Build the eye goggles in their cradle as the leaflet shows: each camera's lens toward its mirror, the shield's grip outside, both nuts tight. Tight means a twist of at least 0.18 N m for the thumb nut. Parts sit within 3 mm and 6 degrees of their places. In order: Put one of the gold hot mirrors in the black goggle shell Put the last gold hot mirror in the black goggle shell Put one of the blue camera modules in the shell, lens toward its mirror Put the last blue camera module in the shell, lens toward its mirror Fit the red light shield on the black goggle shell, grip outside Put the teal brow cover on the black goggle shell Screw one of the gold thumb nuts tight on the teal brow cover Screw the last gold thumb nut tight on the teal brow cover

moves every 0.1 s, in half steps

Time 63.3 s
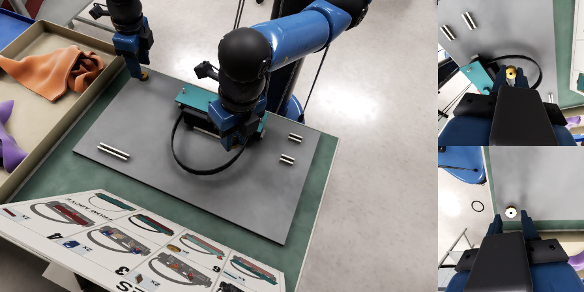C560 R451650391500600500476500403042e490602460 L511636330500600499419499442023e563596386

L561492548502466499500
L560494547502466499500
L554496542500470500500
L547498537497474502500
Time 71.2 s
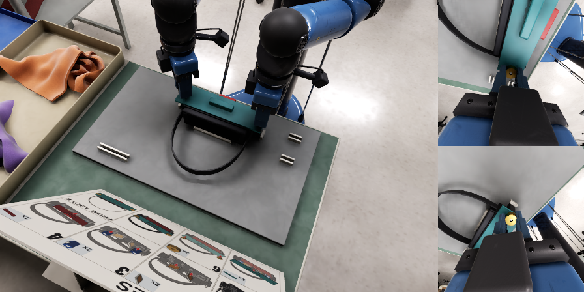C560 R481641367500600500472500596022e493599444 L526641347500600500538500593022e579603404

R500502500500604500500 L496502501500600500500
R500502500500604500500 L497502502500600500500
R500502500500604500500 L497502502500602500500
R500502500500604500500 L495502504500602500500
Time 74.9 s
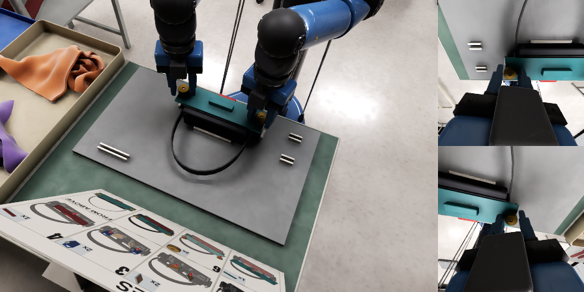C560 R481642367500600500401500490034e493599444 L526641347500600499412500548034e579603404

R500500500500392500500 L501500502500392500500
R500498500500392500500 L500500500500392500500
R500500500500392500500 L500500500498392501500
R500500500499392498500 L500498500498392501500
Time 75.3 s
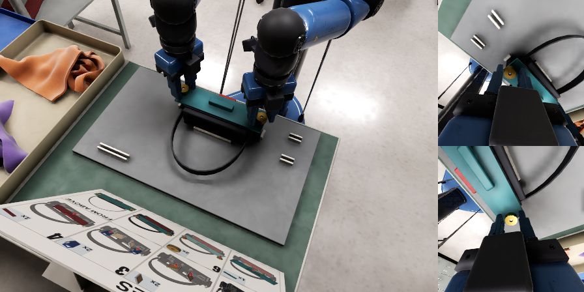C560 R481642367500600501441501420034e493599444 L526641347500600499405500467034e579603404

R501500502499392498500 L501498502501392502500
R501498502498392501500 L500500500501392502500
R500498500498392501500 L500500500500392500500
R500500500500392500500 L500498500500392500500
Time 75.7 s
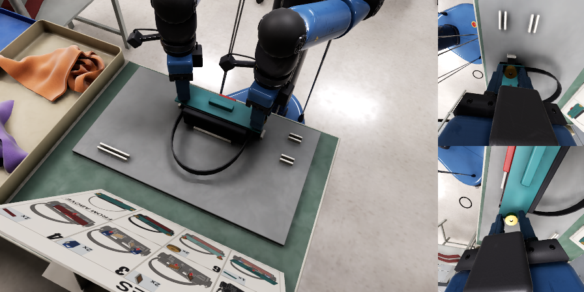C560 R481642367500600500519500402034e493599444 L526641347500600500460500408034e579603404

R500500500500402500500 L500498500498400501500
R500500500500418500500 L500500500498418501500
R500500500500444500500 L501500502500446500500
R500498500500474500500 L500500500500476500500
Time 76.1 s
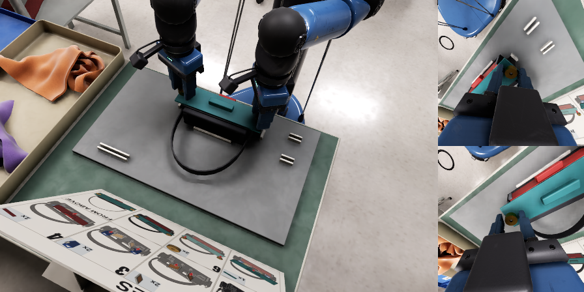C560 R481642367500600500572500431034e493599444 L526641347500600499520499402034e579603404

L500500500500494500500
R500500500
R500500500500502500478 L500500500500500500478
hold
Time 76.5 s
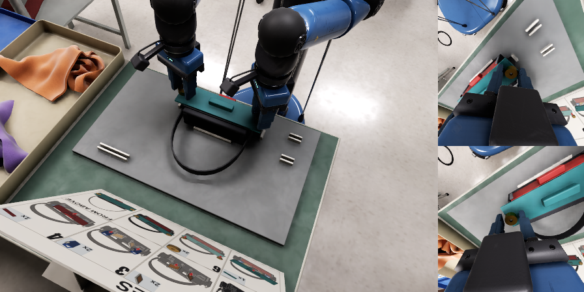C560 R481642367500600500574500433034e493599444 L526641347500600499523499403034e579603404

hold
hold
hold
hold
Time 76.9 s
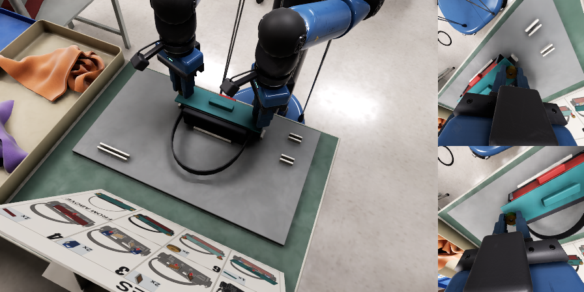C560 R481642367500600500574500433022e493599444 L526641347500600499523499403022e579603404

R501500502500514500500 L498498501500516500500
R501500502500542500500 L498498501500544500500
R501500502500570500500 L500498500500572500500
R501500502500594500500 L500498500500592500500
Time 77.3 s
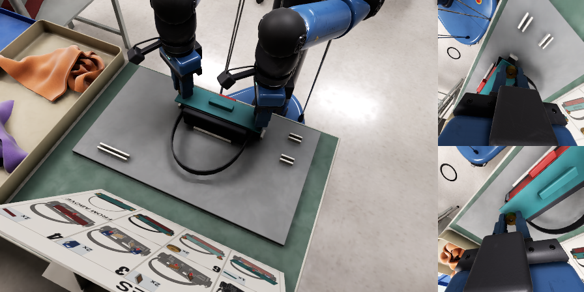C560 R481642367500600500557500418022e493599444 L526641347500600499501499400022e579603404

R500500500500606500500 L500498500500604500500
R500500500500608500500 L500498500500608500500
R500500500500608500500 L501498502499608498500
R500500500500608500500 L500498500499608498500
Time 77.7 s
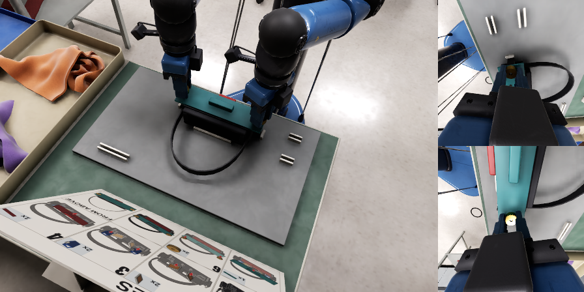C560 R481642367500600500471500404022e493599444 L526642347500600499422499437022e579603404

R500500500500608500500 L500498500499608498500
R500500500500608500500 L498498501500610500500
R500500500500608500500 L498500501500610500500
R500500500500608500500 L498500501499608498500
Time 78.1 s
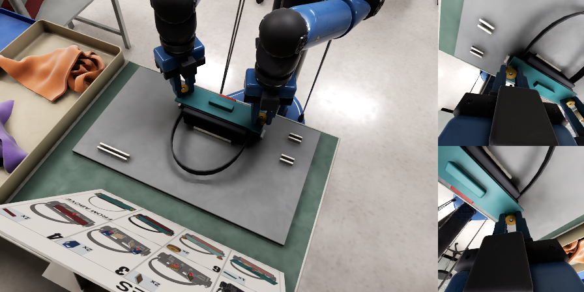C560 R481642367500600500410500456022e493599444 L526642347500600500401500515022e579603404

R500500500500608500500 L498498501499608498500
R500500500502608499500 L498498501500608500500
R500500500502608499500 L498500501500608500500
R500500500500608500500 L497500500499610498500
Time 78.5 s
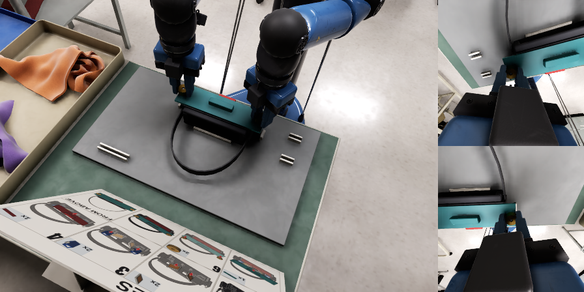C560 R481642367500600500407500537022e493599444 L526642347500600500444500583022e579603404

R500500500500608500500 L496500501499610498500
R500500500502608499500 L496500501499608498500
R500500500502608499500 L497500502500608500500
R500500500500608500500 L497500502500610500500
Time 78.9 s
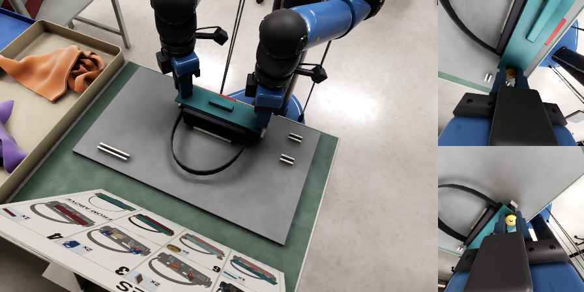C560 R481642367500600500464500593022e493599444 L526642347500600500524500597022e579603404

R500500500500608500500 L497500502500610500500
R500500500500610500500 L495500504500608500500
R500500500500610500500 L495500504500608500500
R500500500500608500500 L497500502500610500500
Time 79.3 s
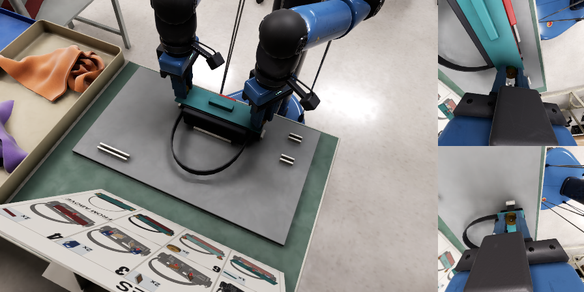C560 R481642367500600500545500589022e493599444 L526642347500600500588500548022e579603404

R500500500500608500500 L497500502500610500500
R500500500500608500500 L498500504500608500500
R500500500500598500500 L498500504500598500500
R500500500500582500500 L498500504500582500500
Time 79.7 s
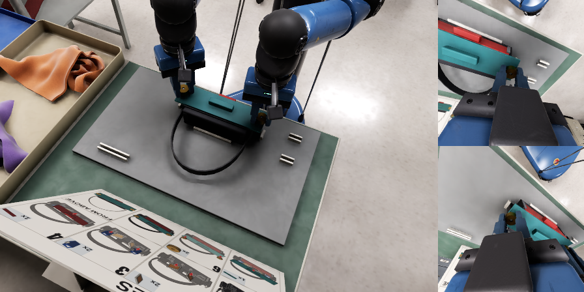C560 R481642367500600500595500530022e493599444 L526642347500600500595500470022e579603404

R500500500500556500500 L498500504500556500500
R500500500500524500500 L498500504500526500500
hold
hold
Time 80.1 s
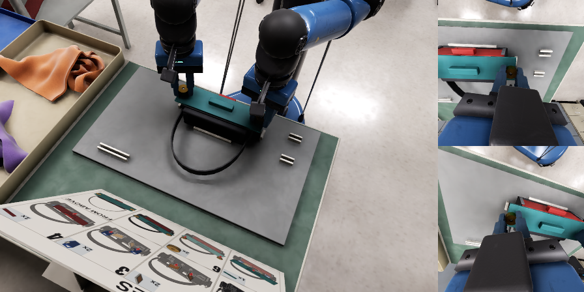C560 R481642367500600500600500505022e493599444 L526642347500600500585500447022e579603404

R500500500500500500515 L500500503500500500514
R500500500500500500512 L500500503500500500512
hold
hold
hold
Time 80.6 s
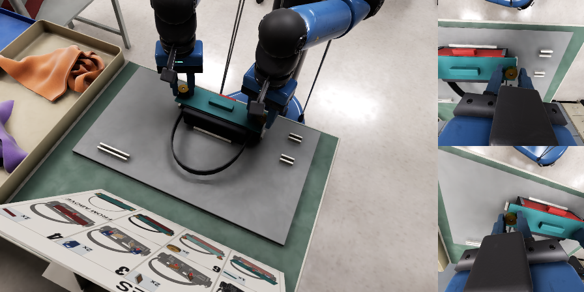C560 R481642367500600500600500505034e493599444 L526642347500600500584500446036e579603404

hold
R501500502500494500500 L500498500500494500500
R501500502500472500500 L500498500500470500500
R500500500500444500500 L500500500500442500500
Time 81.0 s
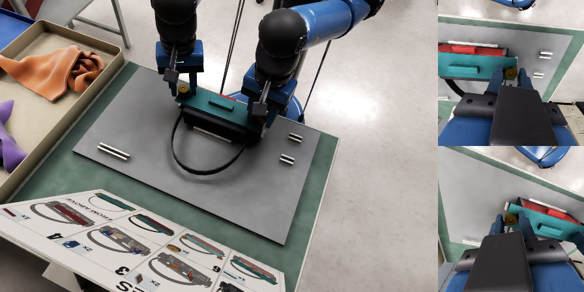C560 R481642367500600500600500510034e493599444 L526642347500600500587500451034e579603404

R500498500500418500500 L500500500500418500500
R500498500500400500500 L500500500500400500500
R500500500500392500500 L500498500500394500500
R500500500500392500500 L500498500500392500500
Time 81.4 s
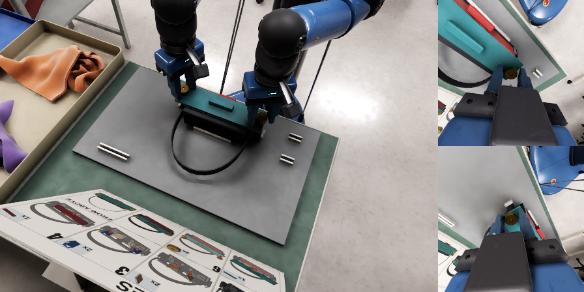C560 R481642367500600500565500576034e493599444 L526642347500600500597500525034e579603404

R500500500500392500500 L500500500500392500500
R500498500500392500500 L500500500500392500500
R500498500500392500500 L500500500500392500500
R500500500500392500500 L500498500500392500500
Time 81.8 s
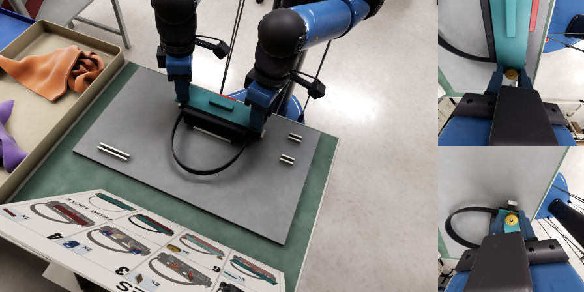C560 R481642367500600500488500599034e493599444 L526642347500600500547500588034e579603404

R500500503500392500500 L501498502500392500500
R500500503500392500500 L501500502500392500500
R500498500500392500500 L500500500500392500500
R500498500500390500500 L500500500498392501500
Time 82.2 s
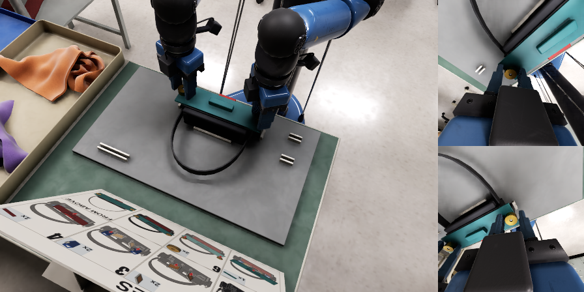C560 R481642367500600500425500566034e493599444 L526642347500600500477500597034e579603404

R500500500500390500500 L500500500498392501500
R500500500500392500500 L500498500501392502500
R500500500500392500500 L500498500501390502500
R500498500500392500500 L500500500500392500500
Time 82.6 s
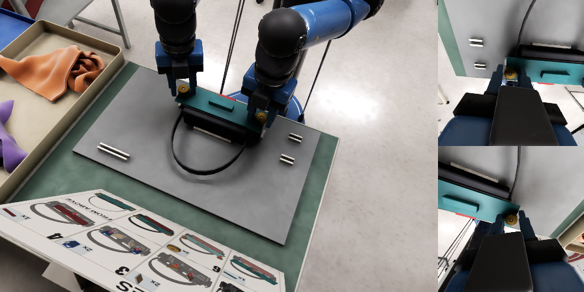C560 R481642367500600500402500479034e493599444 L526641347500600500408500539034e579603404

R500498500500392500500 L498500501500392500500
R500500500500392500500 L498498501500392500500
R500500500500392500500 L501498502500392500500
R500498500500392500500 L501500502498392501500
